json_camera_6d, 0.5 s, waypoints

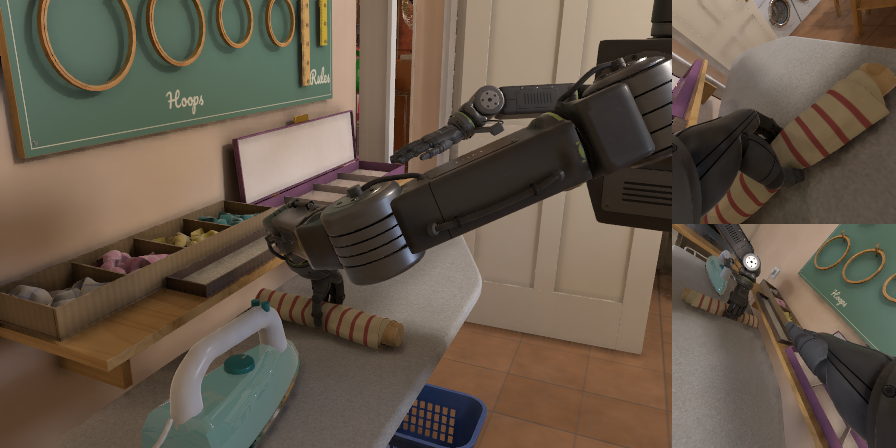R 202 -106 1264, -23 95 21, -91 -14 -39, 25, tips 47 87 62, 23 121 81, 4 129 86, -15 121 82, -34 103 71. L -18 161 1022, -5 98 22, -52 16 -84, 39, tips 14 -13 105, 18 -65 105, 3 -65 105, -11 -64 103, -23 -62 92. Base. Camera 1366, 0 -95 -30
{"right": {"position": [0.202, -0.106, 1.264], "rotation": [0.343, 0.286, -0.895, -0.909, -0.137, -0.393], "gripper": 0.025, "thumb": [0.047, 0.087, 0.062], "index": [0.023, 0.121, 0.081], "middle": [0.004, 0.129, 0.086], "ring": [-0.015, 0.121, 0.082], "little": [-0.034, 0.103, 0.071]}, "left": {"position": [-0.018, 0.161, 1.022], "rotation": [0.855, 0.152, -0.497, -0.517, 0.160, -0.841], "gripper": 0.039, "thumb": [0.014, -0.013, 0.105], "index": [0.018, -0.065, 0.105], "middle": [0.003, -0.065, 0.105], "ring": [-0.011, -0.064, 0.103], "little": [-0.023, -0.062, 0.092]}, "base": [0.000, 0.000, 0.000]}

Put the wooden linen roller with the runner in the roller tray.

{"right": {"position": [0.202, -0.106, 1.264], "rotation": [0.343, 0.286, -0.895, -0.909, -0.137, -0.393], "gripper": 0.025, "thumb": [0.047, 0.087, 0.062], "index": [0.023, 0.122, 0.080], "middle": [0.004, 0.128, 0.086], "ring": [-0.015, 0.121, 0.082], "little": [-0.034, 0.103, 0.071]}, "left": {"position": [-0.012, 0.154, 1.017], "rotation": [0.856, 0.151, -0.495, -0.515, 0.161, -0.842], "gripper": 0.024, "thumb": [0.015, -0.048, 0.094], "index": [0.017, -0.047, 0.102], "middle": [0.003, -0.055, 0.102], "ring": [-0.010, -0.059, 0.102], "little": [-0.023, -0.059, 0.092]}, "base": [0.000, 0.000, 0.000]}
